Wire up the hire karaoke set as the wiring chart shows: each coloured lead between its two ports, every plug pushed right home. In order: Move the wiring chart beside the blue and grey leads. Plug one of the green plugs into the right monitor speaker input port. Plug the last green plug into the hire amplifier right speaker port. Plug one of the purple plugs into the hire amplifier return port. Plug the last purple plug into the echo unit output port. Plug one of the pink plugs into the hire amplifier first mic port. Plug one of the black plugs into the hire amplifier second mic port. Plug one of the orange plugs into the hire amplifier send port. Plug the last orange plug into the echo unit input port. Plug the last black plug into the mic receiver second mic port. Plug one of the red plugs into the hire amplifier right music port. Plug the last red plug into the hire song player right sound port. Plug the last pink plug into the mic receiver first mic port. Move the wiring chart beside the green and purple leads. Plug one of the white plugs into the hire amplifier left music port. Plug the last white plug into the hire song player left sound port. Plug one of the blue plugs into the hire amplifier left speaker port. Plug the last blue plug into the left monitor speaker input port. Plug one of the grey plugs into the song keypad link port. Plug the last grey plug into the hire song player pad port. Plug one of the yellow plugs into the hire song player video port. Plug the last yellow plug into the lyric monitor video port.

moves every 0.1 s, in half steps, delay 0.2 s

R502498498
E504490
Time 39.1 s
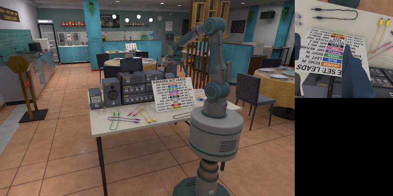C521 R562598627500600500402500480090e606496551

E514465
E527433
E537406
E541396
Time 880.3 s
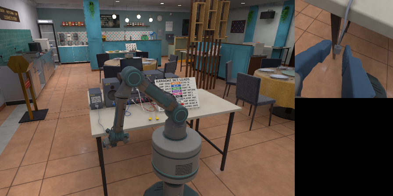C521 R428698528464569563589504546031e477562497

R495510511
R496508507500500500494
R497504501
R496500498
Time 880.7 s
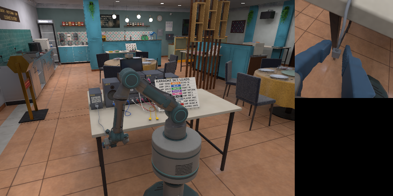C521 R426701531463569562588505547031e474565498

R497498496500500500505
R497496496
hold
R500498500
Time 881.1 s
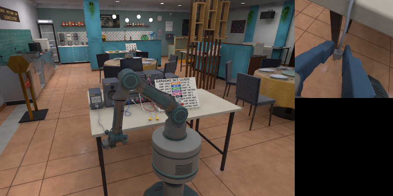C521 R425702531463569562588505547025e473566498

hold
R502498501500500500496
hold
hold
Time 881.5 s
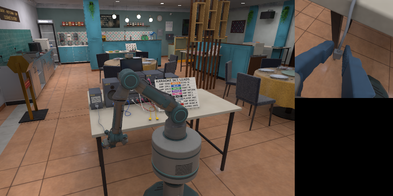C521 R425702531463569562588505547025e473566498

hold
R502498501500500500478
hold
hold
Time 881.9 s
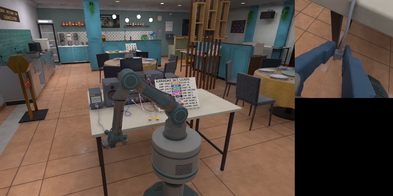C521 R425702531464569562588504547021e473566498

hold
hold
hold
R504482497
R505464494
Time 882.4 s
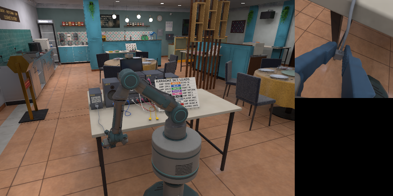C521 R425702531464570562588504547018e473566498

R506446487
R505438485499502502500
R504436487499508506500
R504438491498512508500
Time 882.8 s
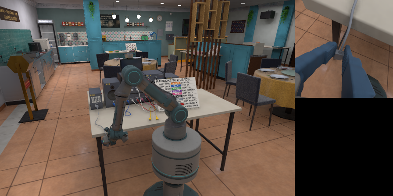C521 R425694529463570562588505547018e477561499

R503440497497518512500
R502440501498524516500
R501442503498528518500
R502446501497530520500
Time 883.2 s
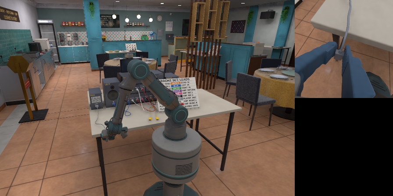C521 R426681528465568564592512537018e486552500

R504446501494530519500
R504444500496530520500
R504444502496530520500
R504448506495528520500
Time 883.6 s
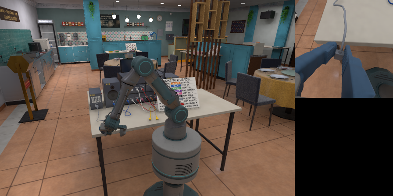C521 R426670528470566569595526516018e492548501

R506454515495528521500
R508460527495526522500
R511468538492526521500
R515472546489524523500
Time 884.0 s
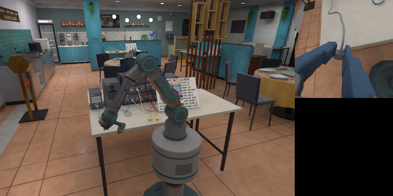C521 R427660530475565572591541495018e498544503

R514474551491524524500
R511472551492524524500
R511474549491524524500
R514476549490524524500
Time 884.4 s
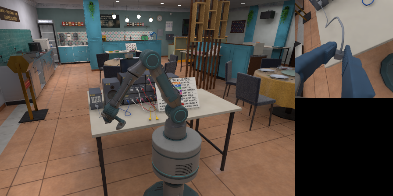C521 R429654540477566572581554477018e503540509

R514476547491524524500
R513478546491522523500
R513476546489522524500
R513476546490524524500
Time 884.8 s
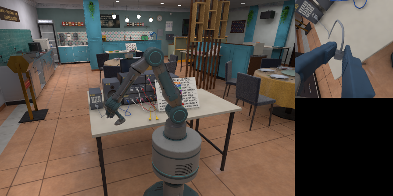C521 R432650550478567571564565459018e508537515

R514474547491524525500
R514472550491524524500
R513470549491524523500
R511470548492524523500
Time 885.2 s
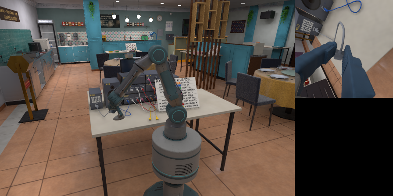C521 R434645560478568569544571445018e515534520

R511472547492524525500
R514472549491524525500
R516474548490524524500
R514478548490524524500
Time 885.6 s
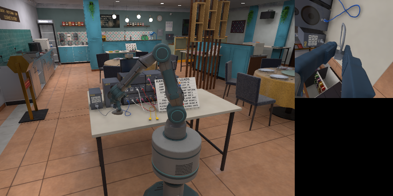C521 R436640571478570568521572434018e521532523

R512482546491524522500
R512484546491524522500
R514490546490526520500
R518496547491528521500
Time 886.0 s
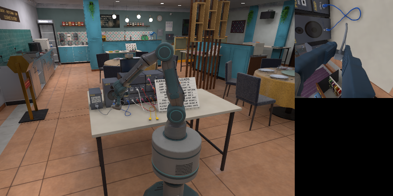C521 R439636581478571567497568427018e526531526

R518500546490528521500
R517500544490526519500
R517498545489526519500
R518498546490526520500
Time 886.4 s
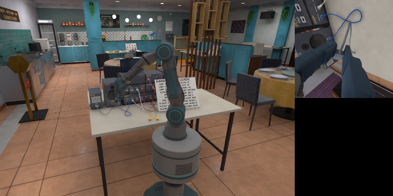C521 R442636592480573565472559425018e527531528

R517498547489526519500
R516498546490528519500
R515498548490528520500
R519498547491528519500
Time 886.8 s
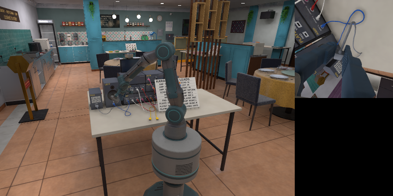C521 R445636602482576562450548428018e527531531

R518498547490526518500
R515500546489526520500
R515500546490526519500
R516498547490528518500
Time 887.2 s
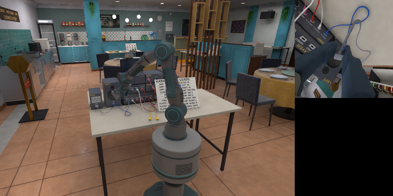C521 R448636612483579559430533436018e527531534

R517496545490528520500
R518496543490526519500
R519498545491526519500
R516500545491526518500
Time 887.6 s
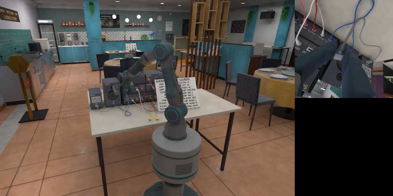C521 R451637622484581556415518450018e526532538

R513502549492522516500
R512504554493518512500
R507510558496510509500
R498514561499506504500
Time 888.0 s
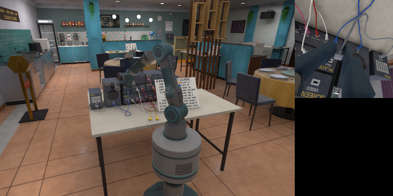C521 R454638632483583553406503465018e525533543

R494516564
R492516561
R498508537
R500500513
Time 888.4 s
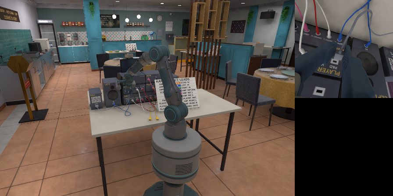C521 R453642646483584552405501469018e520537551

hold
hold
hold
hold
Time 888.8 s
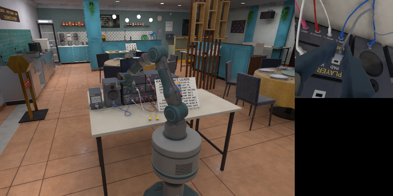C521 R452642649483583553405501469018e518539555

R503496497
hold
R503496497
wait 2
R499502516
R492506535
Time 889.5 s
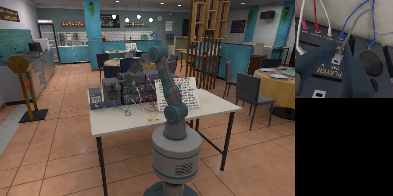C521 R452642649483583553405501469018e518538555

R491508539
R493502527499500502500
hold
R502496501
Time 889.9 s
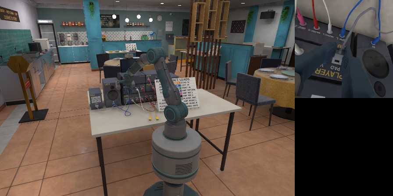C521 R451644655483584552405501469018e515541559

hold
hold
hold
hold
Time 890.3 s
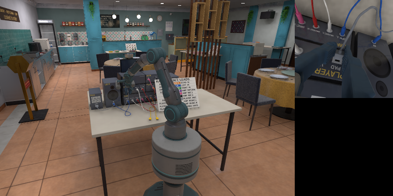C521 R450644656483583552405500469018e515541560

R501496498
R500496500
R497496501498500499500
R497498503
R498498506
hold
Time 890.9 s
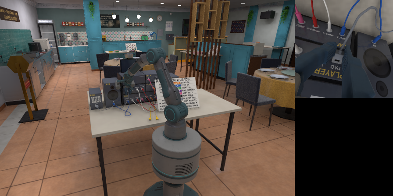C521 R450644656483584552405500469018e515542560

R502496501
hold
hold
hold
hold
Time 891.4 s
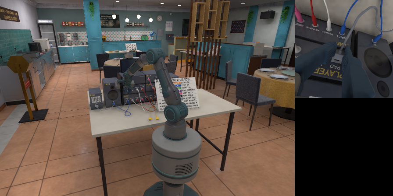C521 R449644657483584552405500469018e514542561

R504498499
R504498501
R503496503
R501496504
R501498504
R500498506
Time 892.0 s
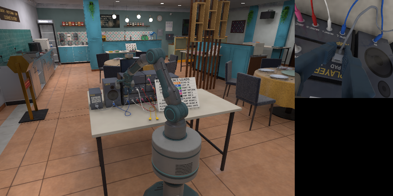C521 R449644658483584551405500469018e514542561

R500498506
hold
hold
hold
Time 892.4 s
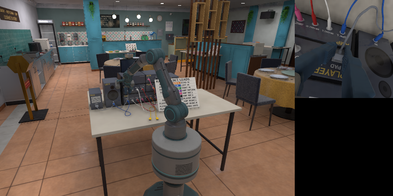C521 R449644659483584552405500469018e514543562

R500498506
R501498509
R501498511
R498498512
R497498514
R498498512
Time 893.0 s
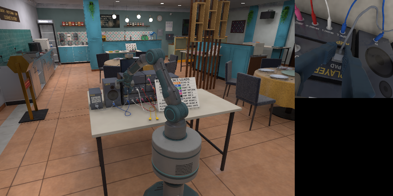C521 R449644659483584551405500469018e513543563

hold
hold
R499498510
hold
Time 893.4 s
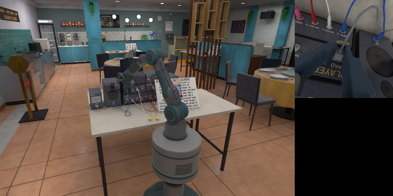C521 R449644660484584551405500469018e513544563

hold
R498498512
hold
R498496514
hold
hold
R497498514501500503500
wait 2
R499498510
R501498504
R500496500
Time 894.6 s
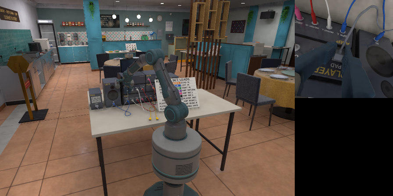C521 R449644660484585551405500469018e513544564

R501496496
hold
R503496497
hold
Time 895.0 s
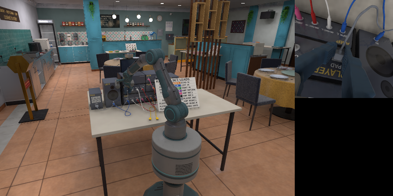C521 R449644660483584551405500469018e513544563

hold
hold
R503496497500500500515
R503496497500500500508
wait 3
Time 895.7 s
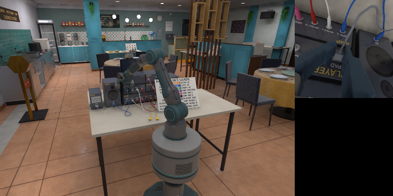C521 R449644660483584551405499469031e514543563

hold
R501496498
R502492494
R504488489
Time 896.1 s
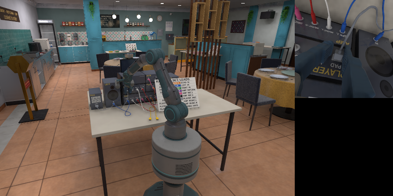C521 R449644660483584551405500469027e514543563

R506480483
R507476479
R505482485
R504490493
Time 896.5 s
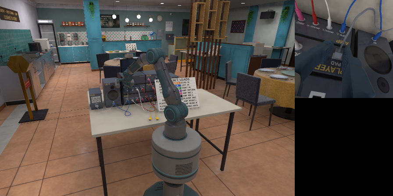C521 R449641657483584551405500469027e515542561

hold
hold
R505480485500500500497
R511464468
R521452450496494499500
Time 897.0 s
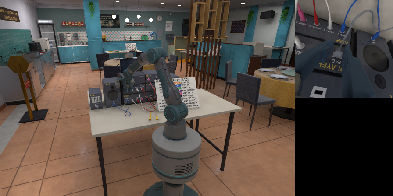C521 R450640656483584551405500469027e516541559

R526452439492488499500
R532456433486482497500
R533464429484476496500
R531470428483472495500
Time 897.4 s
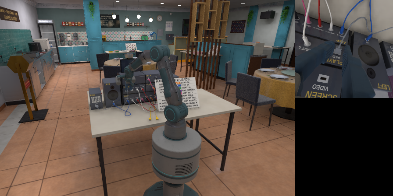C521 R453632647481586548406499465023e522536551

R532476429482470496500
R531482435482470495500
R530488444486468496500
R528494454489468495500
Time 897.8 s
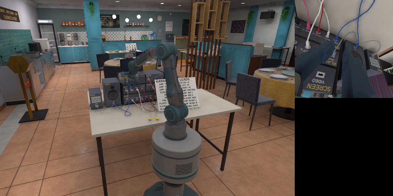C521 R459625633476591535414497448024e531532542

R525498462492466494500
R522502464494466495500
R517502464493466496500
R519502462493466496500
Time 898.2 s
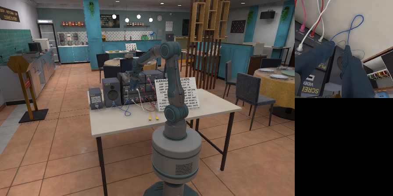C521 R465624623472594521429495430024e536530538

R520502465493466495500
R524500465495466496500
R523500466495468496500
R524500466495468496500
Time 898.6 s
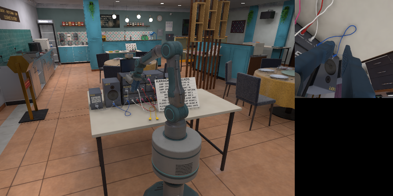C521 R468625615471595510448494415024e538530536

R523502466493466495500
R522500465494466496500
R521500463494466496500
R522500462494466495500
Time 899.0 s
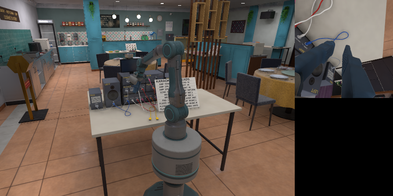C521 R473626608473596500470492405024e540530534

R521500465495468495500
R523502468495468497500
R525506471496466496500
R527510479494466496500
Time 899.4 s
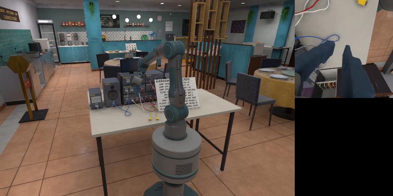C521 R477626601477597490494489401024e540529533

R526514484496466498500
R527516490496466498500
R527518491496466497500
R526518493496466497500
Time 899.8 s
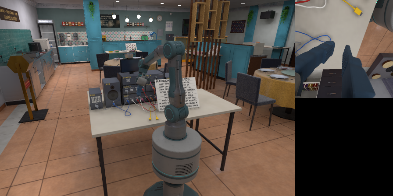C521 R482628597482597482518485403024e540530534

R525518490498466500500
R525518487498466499500
R527520487497466497500
R527520490497466496500
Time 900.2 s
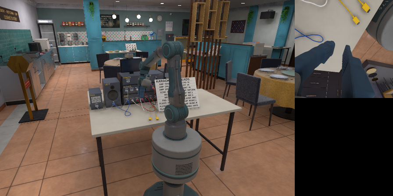C521 R487633595488596476542483411024e539530537

R527518492498466499500
R529516492498466499500
R527514490497468498500
R526516490497466497500
